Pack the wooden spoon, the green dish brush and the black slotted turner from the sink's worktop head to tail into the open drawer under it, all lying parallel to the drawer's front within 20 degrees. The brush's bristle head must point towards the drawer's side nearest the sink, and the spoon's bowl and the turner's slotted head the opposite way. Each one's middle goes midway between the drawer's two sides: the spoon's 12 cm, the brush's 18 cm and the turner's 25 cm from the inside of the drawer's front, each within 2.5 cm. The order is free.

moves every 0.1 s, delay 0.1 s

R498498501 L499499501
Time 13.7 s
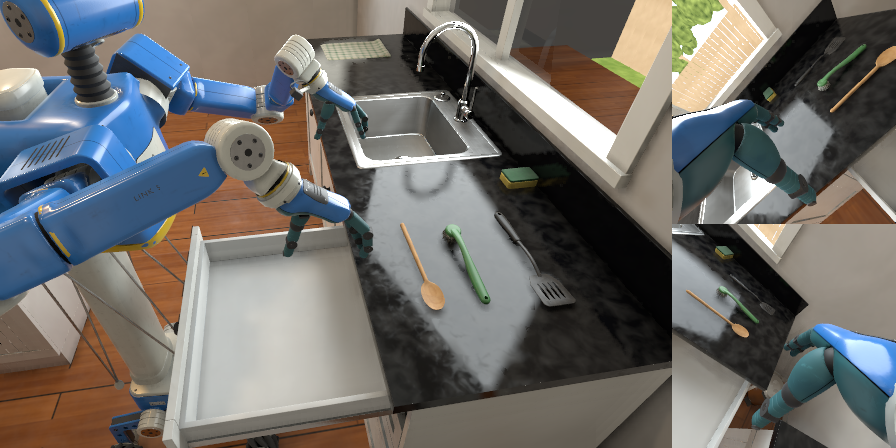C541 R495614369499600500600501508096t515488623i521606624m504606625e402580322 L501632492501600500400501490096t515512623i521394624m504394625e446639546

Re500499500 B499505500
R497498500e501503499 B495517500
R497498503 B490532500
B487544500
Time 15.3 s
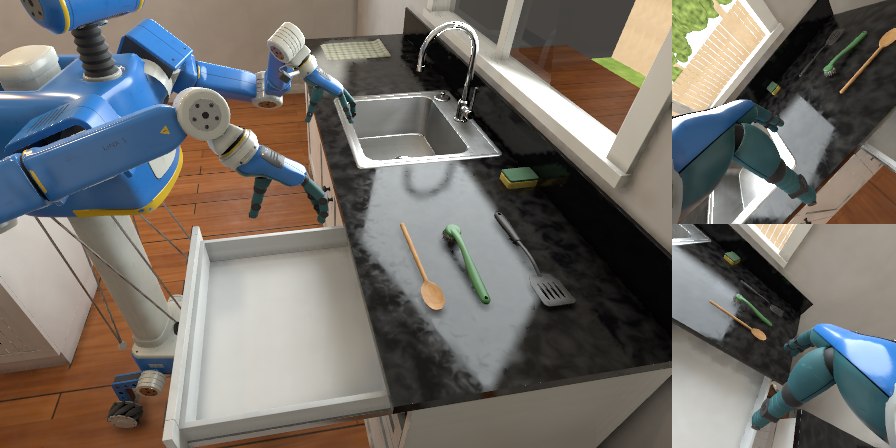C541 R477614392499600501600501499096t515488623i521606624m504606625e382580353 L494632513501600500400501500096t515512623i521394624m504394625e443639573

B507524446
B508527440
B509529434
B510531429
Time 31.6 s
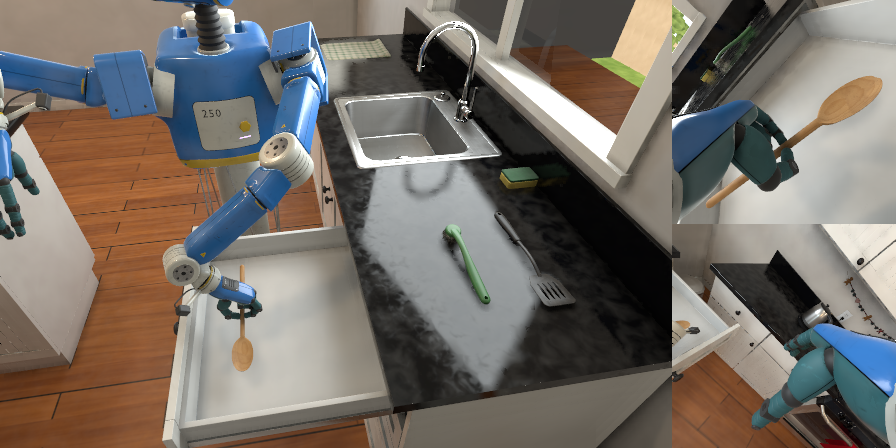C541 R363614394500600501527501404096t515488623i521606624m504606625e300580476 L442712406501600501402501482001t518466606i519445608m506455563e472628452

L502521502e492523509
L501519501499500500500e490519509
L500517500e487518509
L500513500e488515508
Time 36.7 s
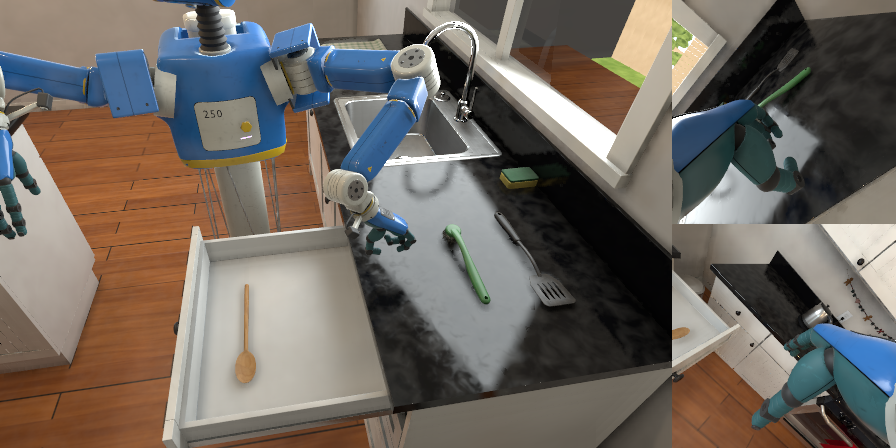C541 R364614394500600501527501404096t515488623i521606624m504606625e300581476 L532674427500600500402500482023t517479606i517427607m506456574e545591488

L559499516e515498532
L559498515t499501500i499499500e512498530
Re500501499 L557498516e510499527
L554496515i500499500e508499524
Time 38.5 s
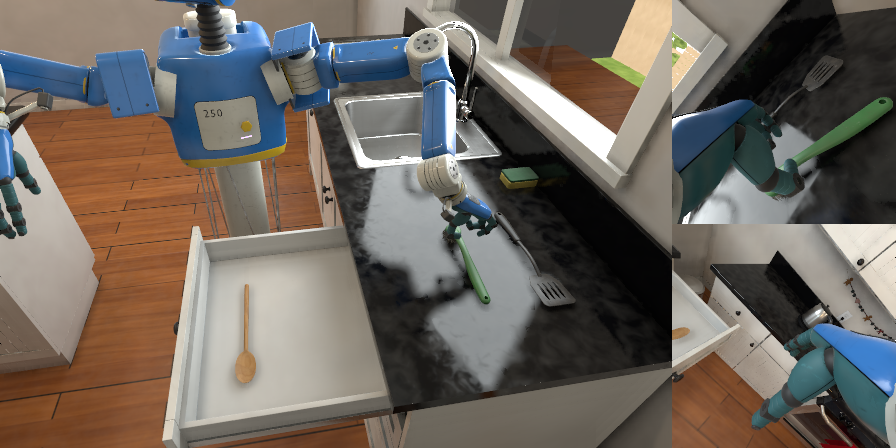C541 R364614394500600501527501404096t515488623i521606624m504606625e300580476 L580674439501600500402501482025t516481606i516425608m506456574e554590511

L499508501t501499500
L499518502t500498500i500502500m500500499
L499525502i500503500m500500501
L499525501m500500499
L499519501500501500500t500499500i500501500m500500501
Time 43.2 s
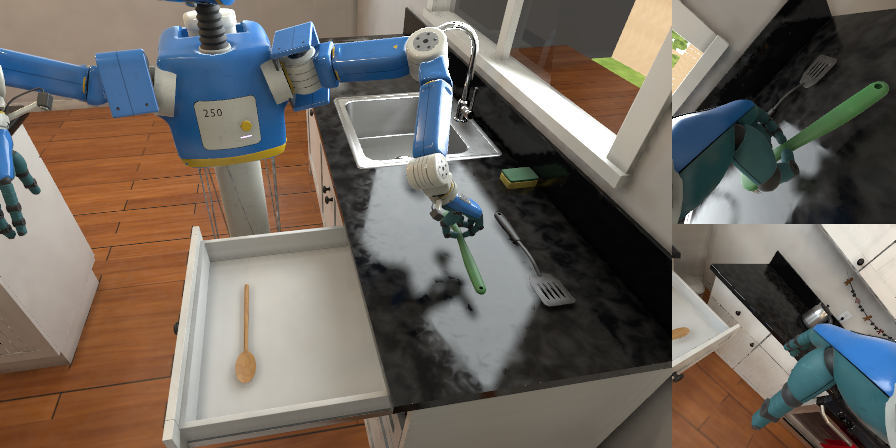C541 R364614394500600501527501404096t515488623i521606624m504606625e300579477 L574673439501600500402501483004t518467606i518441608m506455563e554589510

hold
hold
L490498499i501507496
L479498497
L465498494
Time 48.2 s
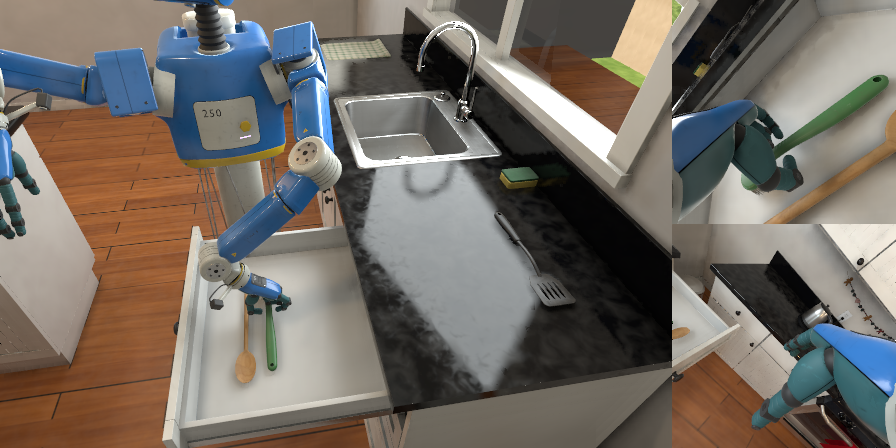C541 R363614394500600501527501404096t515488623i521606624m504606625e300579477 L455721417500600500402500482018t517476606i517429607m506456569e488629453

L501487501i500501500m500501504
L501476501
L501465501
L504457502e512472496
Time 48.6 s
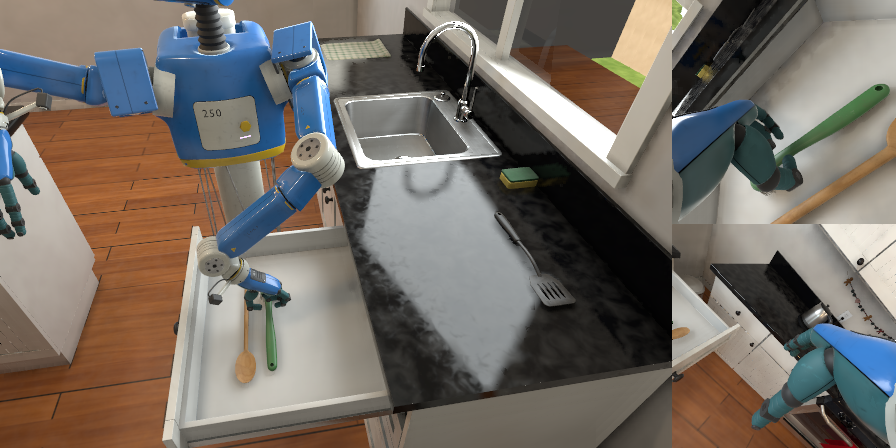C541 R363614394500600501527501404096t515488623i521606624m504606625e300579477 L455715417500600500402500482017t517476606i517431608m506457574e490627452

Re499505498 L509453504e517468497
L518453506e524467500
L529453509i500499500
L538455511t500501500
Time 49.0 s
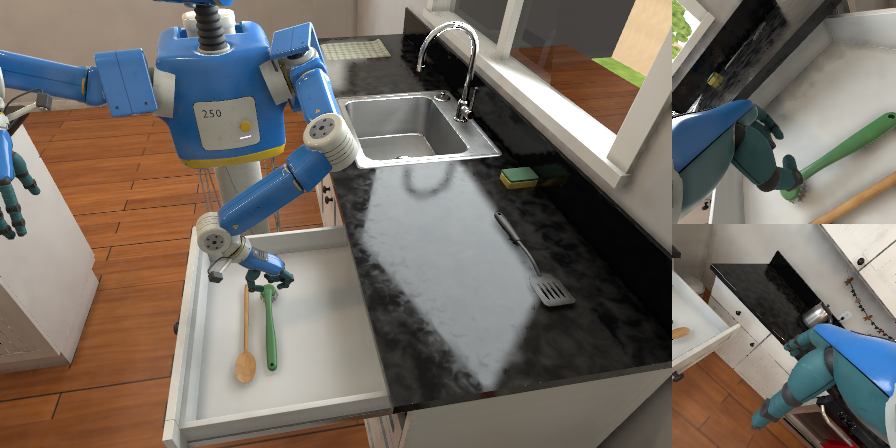C541 R363614394500600501527501404096t515488623i521606624m504606625e300580477 L460697419500600500402500482017t517476606i517431608m506457574e497615451

L544459514
L547464514i500499500
L549469514
L551475514t500501500e538476525
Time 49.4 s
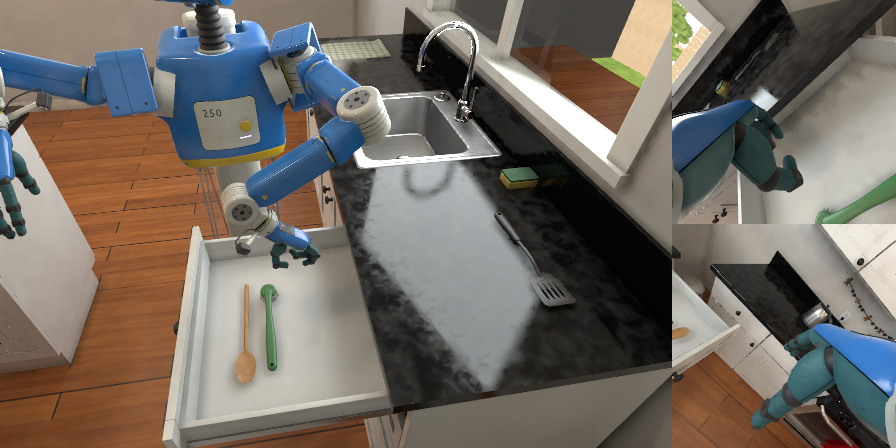C541 R364614394500600501527501404096t515488623i521606624m504606625e300579477 L477682424500600500402500482018t517477606i517429608m506457574e515602457

L554479513
L557486513t500501500i500499500
L559493513
L559498514t500501500
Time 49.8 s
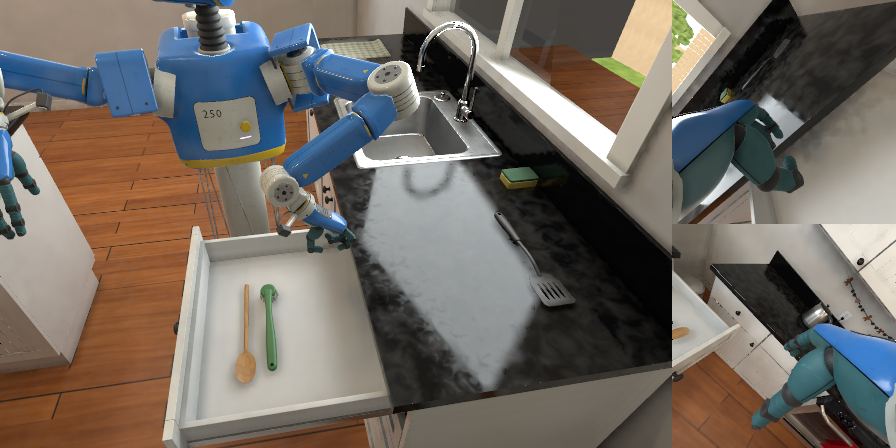C541 R363614394500600501527501404096t515488623i521606624m504606625e300580476 L498675429500600500402500482020t517478606i517428608m506457574e531594470

L559499513e529491536
L558499513t500501500i500499500
L557498513m500500501
L557499514t500501500
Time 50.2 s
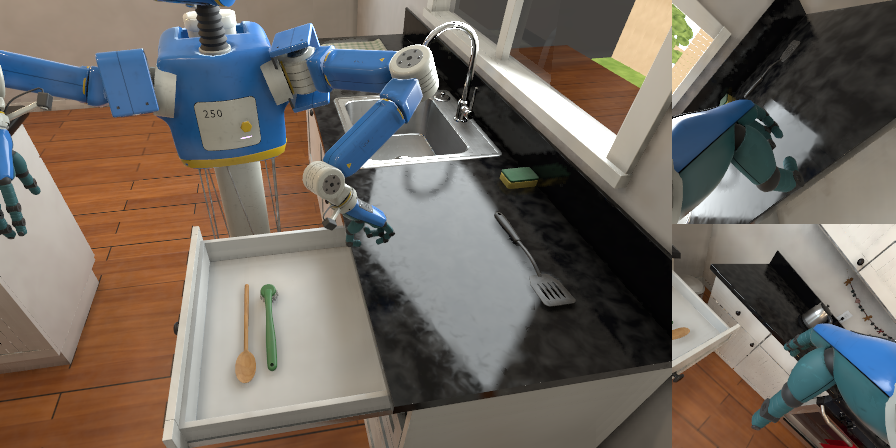C541 R364614394500600501527501404096t515488623i521606624m504606625e300580476 L521675434500600500402500482021t517479606i517428608m506457574e543591485

L557500514500501499500
L556500513t499501500i499499500e515495534
L558500512e512495532
L558500511t500501500e510497529
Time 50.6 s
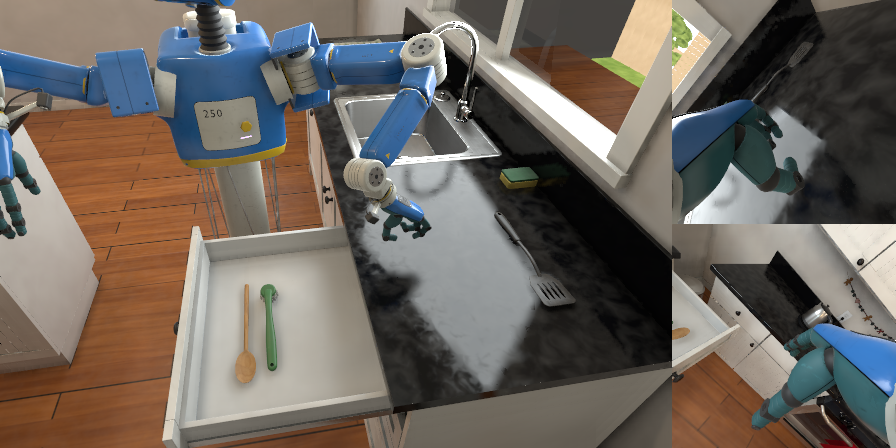C541 R364614394500600501527501404096t515488623i521606624m504606625e300580477 L543675439500600501401501483023t516480606i517427608m506457574e551589500

L559500511i500499500e509500528
Re499503498 L559500511e507500525
L558500512e505501522
L558500512t500501501i500499500e504502518
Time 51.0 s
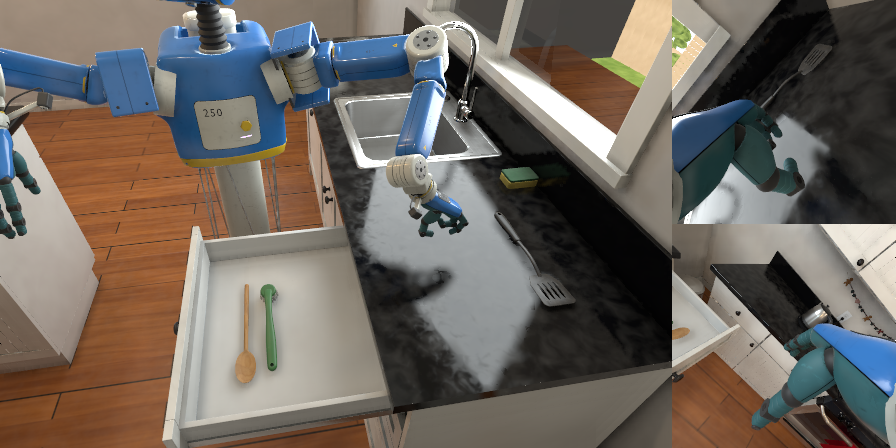C541 R364614394500600501527501404096t515488623i521606624m504606625e300579477 L567675443500600501402500483024t517480606i516426608m506457575e554588511

L558499511e503502514
L558499511t500501500i500499500e502502511
Re500501499 L557498513e502503508
L556498513t500501500i500499500
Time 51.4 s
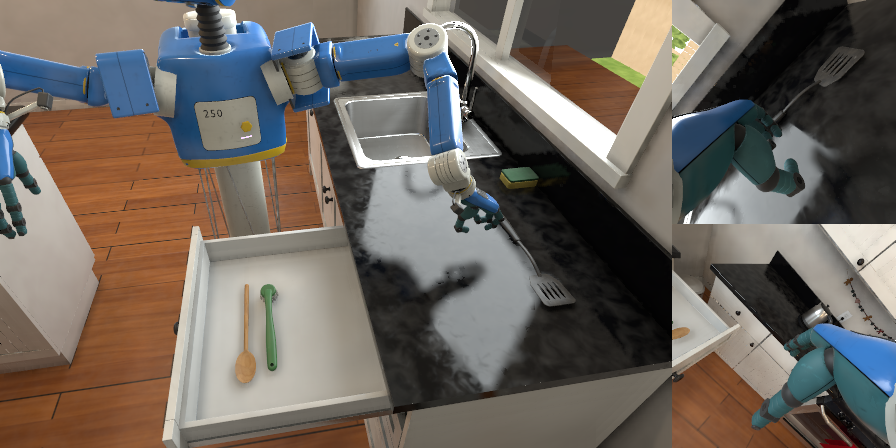C541 R364614394500600501527501404096t515488623i521606624m504606625e300580476 L589676448500600501402500483025t517481607i516425608m506457575e555589517

L557498513
L553499512
L545498509
L534498507
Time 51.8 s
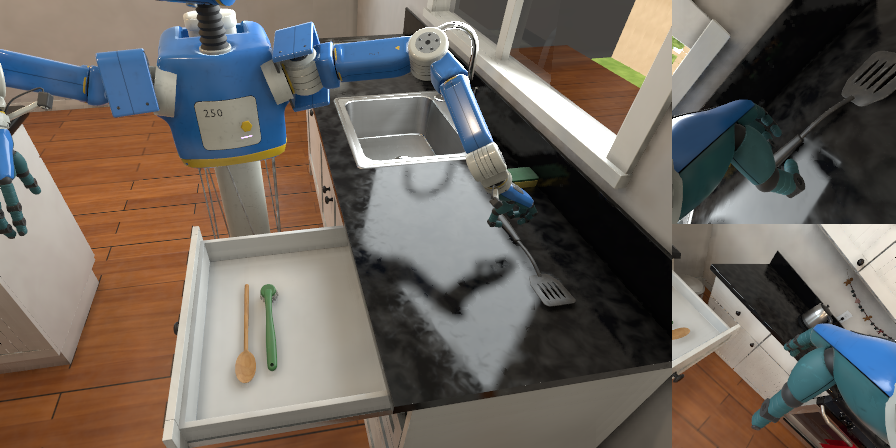C541 R364614394500600501527501404096t515488623i521606624m504606625e300580477 L613676453500600501402500483026t517482607i516424608m506457575e556592518

L523498505t500501500
L512498503
hold
hold
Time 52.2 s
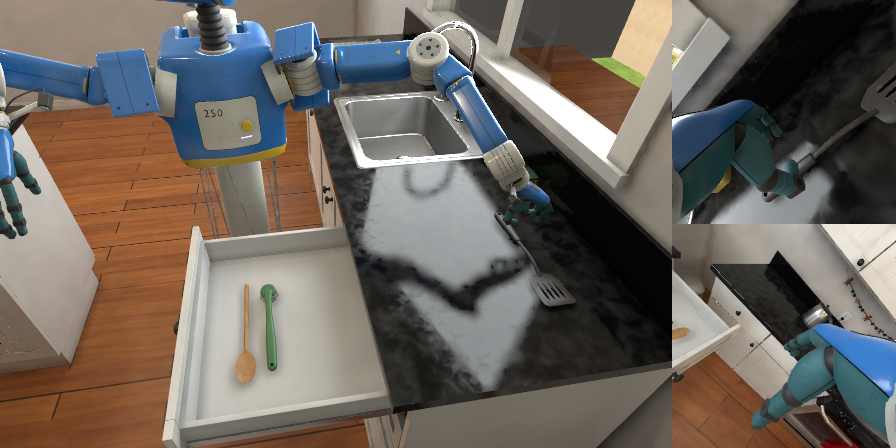C541 R364614394500600501527501404096t515488623i521606624m504606625e300580477 L620676454500600501402500483027t517483607i516424608m506457575e556594517

hold
hold
L498506501t500497500i500503500
L497515501500499500500i500502499m500500499
L496523502i500502500m500499500e499508490
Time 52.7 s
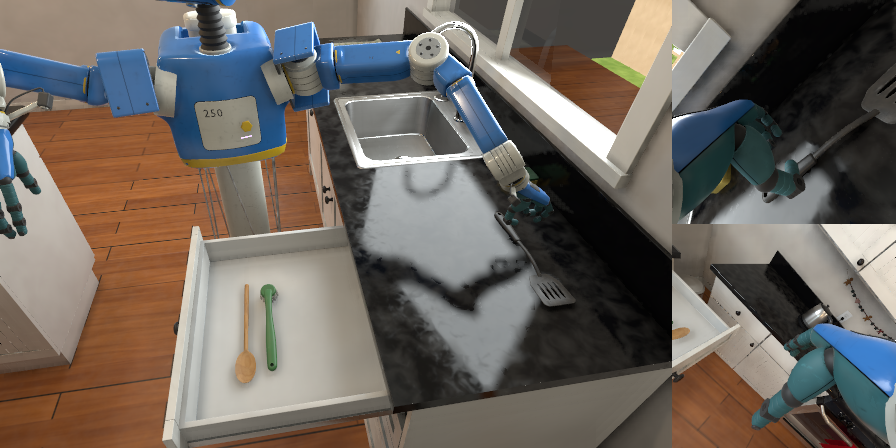C541 R364614394500600501527501404096t515488623i521606624m504606625e300580476 L620676454501600500402501483026t517482607i516425608m506457575e556594517

Re499502499 L496525502500499500500i500502500m500500499
L497524501i500500501m500500501
L497521500t500499499i500502499m500500499
L498515501t500500499i500499500m500500501
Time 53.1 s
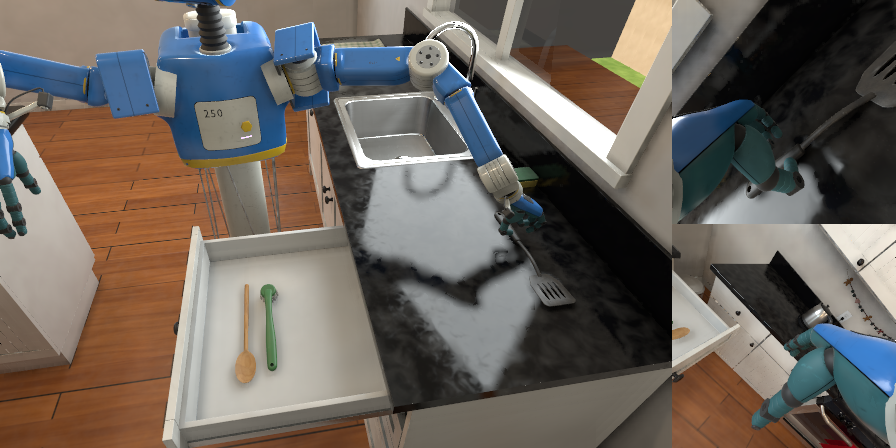C541 R364614394500600501527501404096t515488623i521606624m504606625e300580476 L618686454500600500402501481023t517480607i516427608m506457574e556597513

L499507501
L499502501
Lt500500501
Lm500500499
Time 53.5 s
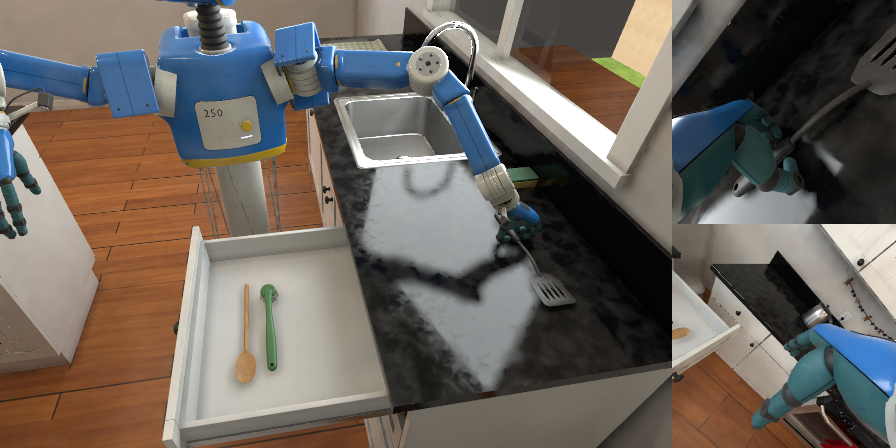C541 R364614394500600501527501404096t515488623i521606624m504606625e300580476 L618691455501600500402501481023t517479606i517426608m506457575e556600512

hold
Li500501500
L500498501
L500497501
Lt501495500i501505500
L499497501
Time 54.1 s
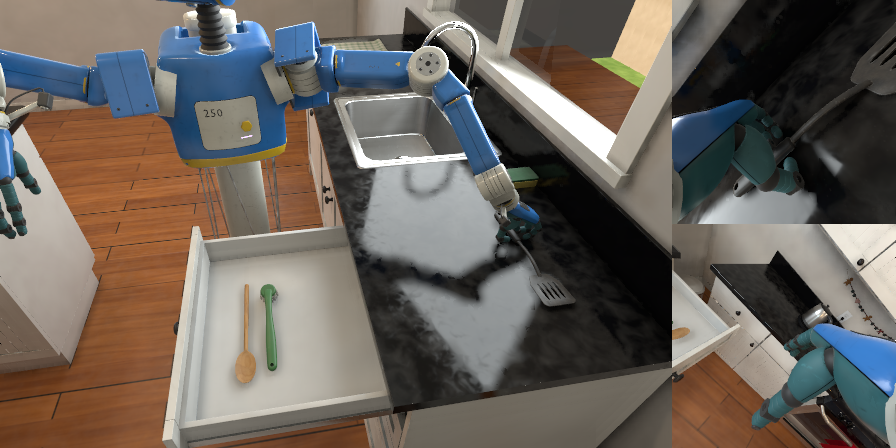C541 R364614394500600501527501404096t515488623i521606624m504606625e300580476 L618691455501600500402501481022t517479607i517427608m506457574e556600512

Li500505500
Li500505500
Lt500498499i501505500
Li501505500
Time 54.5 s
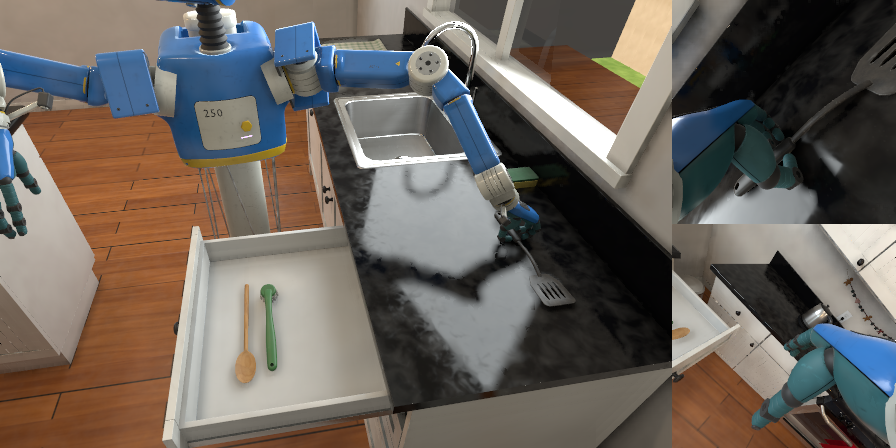C541 R364614394500600501527501404096t515488623i521606624m504606625e300580476 L618691455501600500402501481014t517474607i517434608m506457574e556600512

Lt500497500i501505500
Lt500496500i500505500
Lt500496500i500505500
Lt500499500i499500500
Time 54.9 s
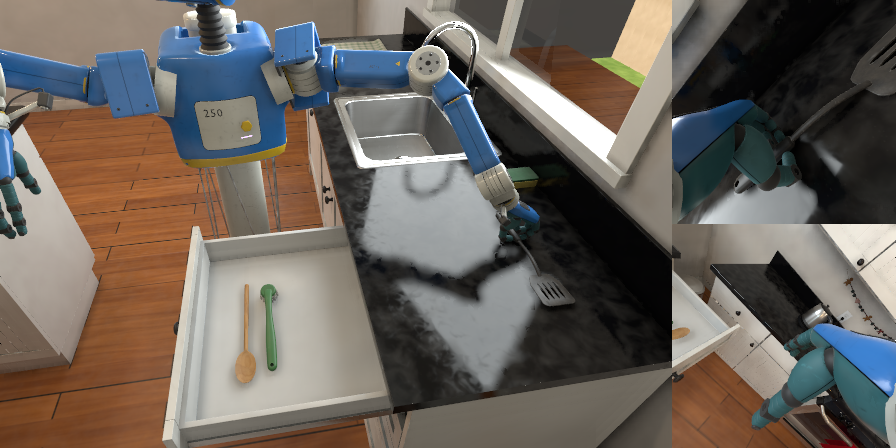C541 R364614394500600501527501404096t515488623i521606624m504606625e300580476 L618690455501600500402501481008t517471606i518440608m506457574e556600512

Lt500499499i500502498
Lt501496498i501505497m500500497
Lt500494498i501507497
Lt500495498i501506497m500500497
Lt500494498i501508497m500500497
Lm500500497
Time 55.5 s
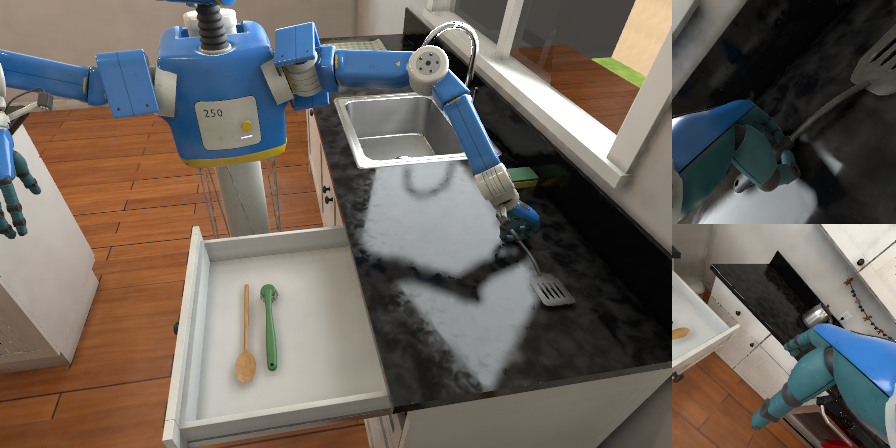C541 R364614394500600501527501404096t515488623i521606624m504606625e300580476 L618691455501600500402501481005t517469606i518440607m506457571e556600512

Lm500500497
Lm500500497
hold
Lm500500497
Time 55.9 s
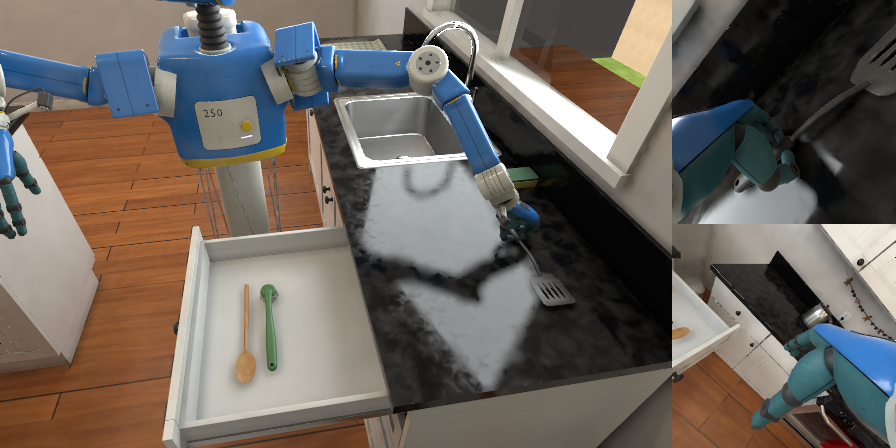C541 R364614394500600501527501404096t515488623i521606624m504606625e300580476 L618690455501600500402501481005t517469607i518440608m507457567e556600512

hold
hold
L500496500m500499498
L499491500
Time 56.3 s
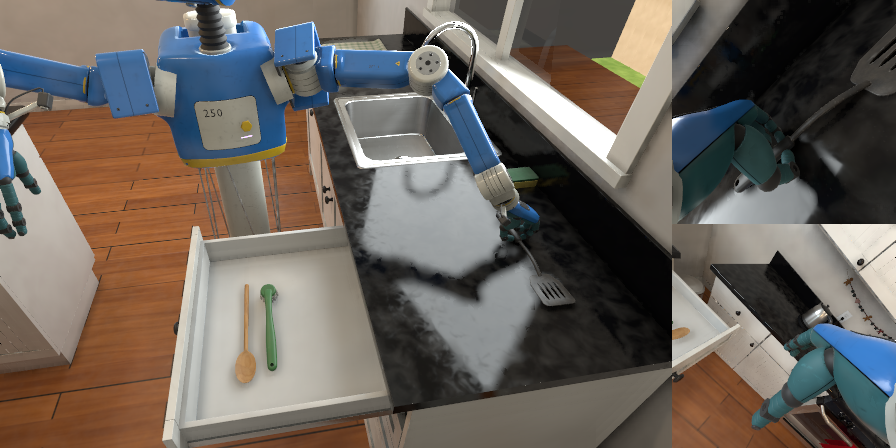C541 R364614394500600501527501404096t515488623i521606624m504606625e300580476 L618690455501600500402501481005t517469607i518440608m507456564e556600512

L499483500
L499474501
L498467501
L498462501
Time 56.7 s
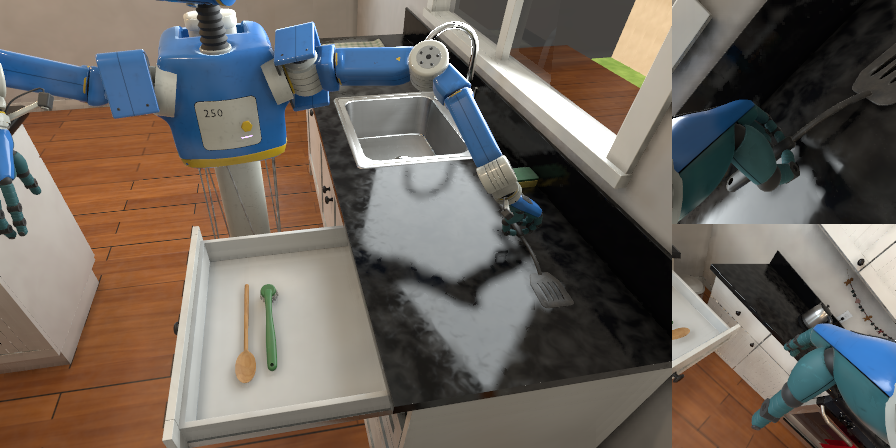C541 R364614394500600501527501404096t515488623i521606624m504606625e300580476 L618684454501600500402501481006t517469607i518440608m507456563e556597514

L493463500
L488468498
L484476497
L485485498
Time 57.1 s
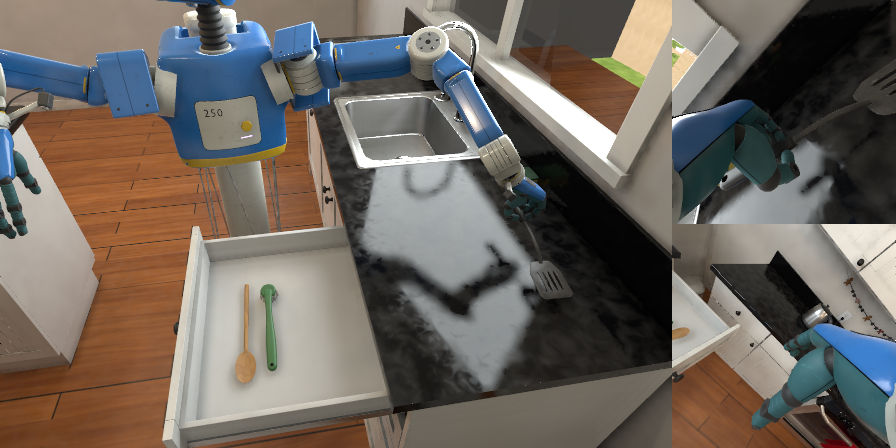C541 R364614394500600501527501404096t515488623i521606624m504606625e300580476 L615671454501600500402501482006t517469607i518440608m507456563e556591519

L489492499
hold
L498498501
hold
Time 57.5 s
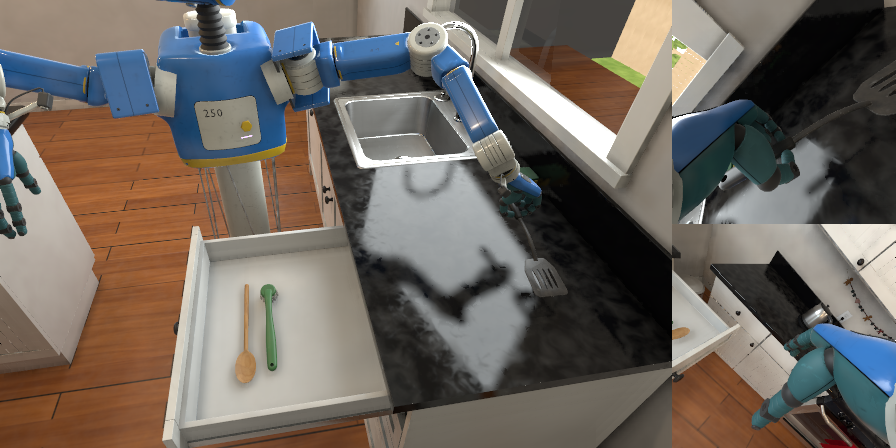C541 R364614394500600501527501404096t515488623i521606624m504606625e300580476 L612668453501600501402501482006t517469607i518440608m507456563e556590521

hold
L489496500
L477494498
L461492495
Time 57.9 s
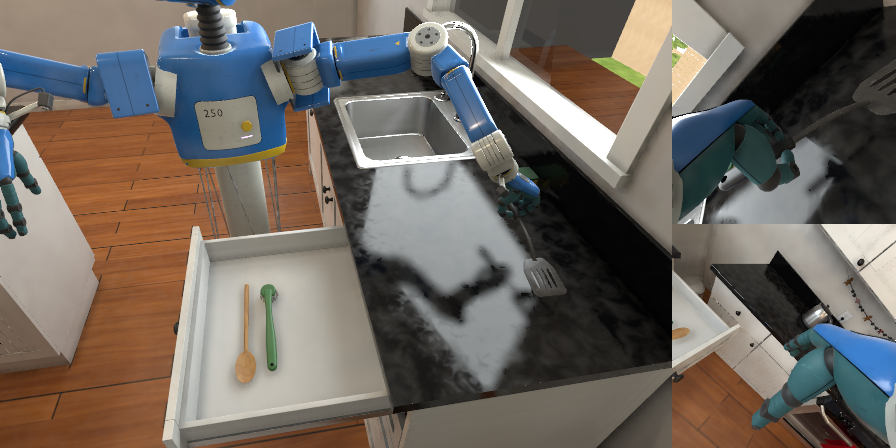C541 R364614394500600501527501404096t515488623i521606624m504606625e300580476 L609668453500600501402501481006t517469607i518440608m507456563e556589521

L451492493e498491501
L443493491
L441494490
L440496490
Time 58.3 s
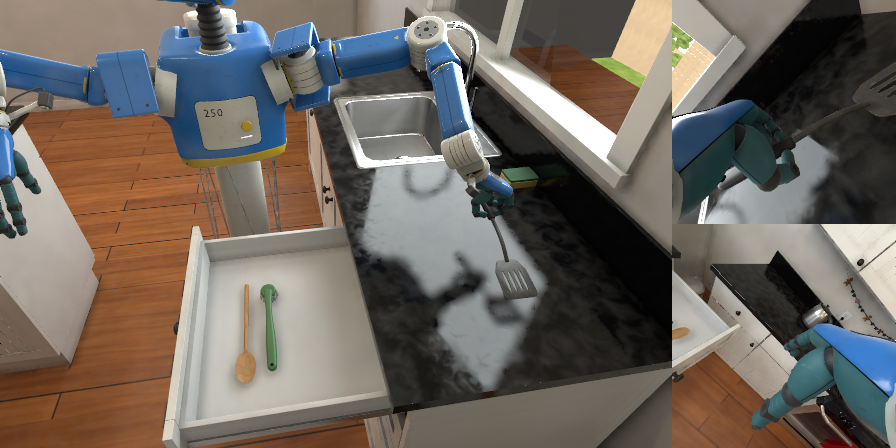C541 R364614394500600501527501404096t515488623i521606624m504606625e300580476 L590666449501600500402501482006t517469607i518440608m507456563e555586523

L440498489
L438499489e496497480
Re500501499 L437499490e495496476
L438497490
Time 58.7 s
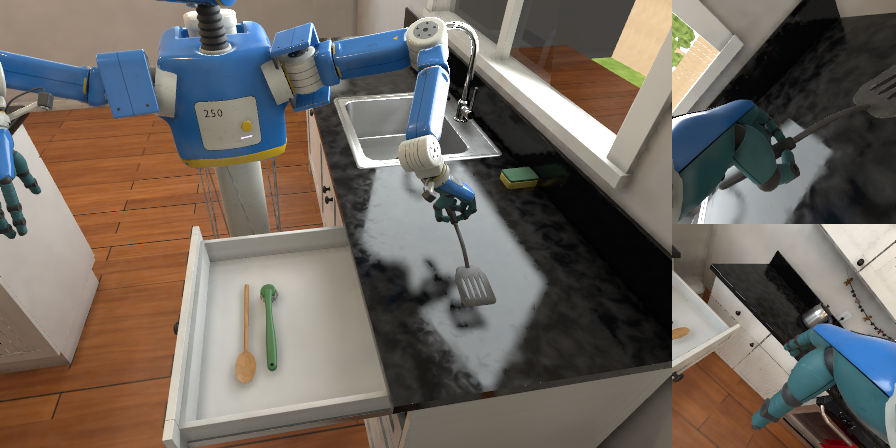C541 R364614394500600501527501404096t515488623i521606624m504606625e300581476 L567666445501600500402501482006t517469607i518440608m507456563e555586518

L439497491
L439498490
L439499489e487500462
L439499488e484500459
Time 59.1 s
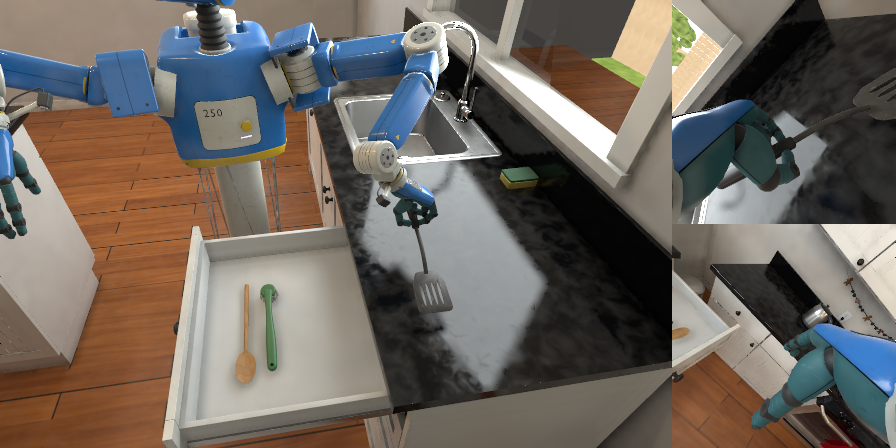C541 R364614394500600501527501404096t515488623i521606624m504606625e300580476 L540665439501600500402501481006t517469607i518440608m507456563e551585503

L439499489e481501458
L438498490e478502457
L438498493e475503457
L438497492e472503458
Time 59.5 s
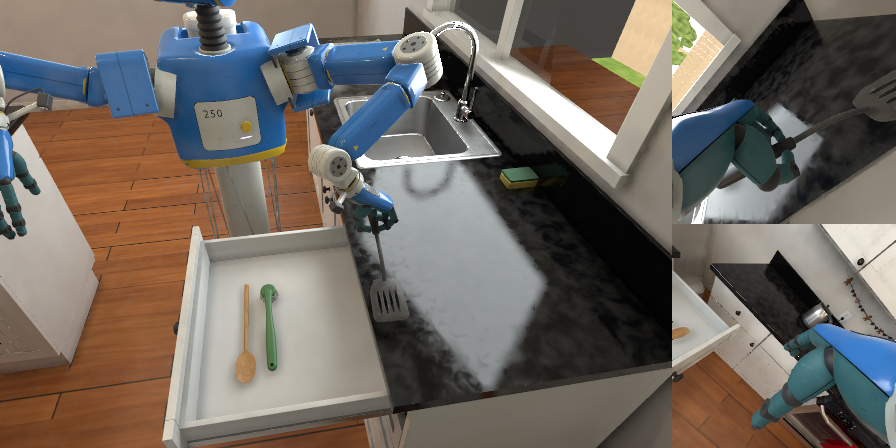C541 R364614394500600501527501404096t515488623i521606624m504606625e300580476 L519665435501600500402501481006t517469607i518440608m507456563e545585490

L439499492e468505458
L440503491e465508459
L442509491e459505460
L447519492e456505463
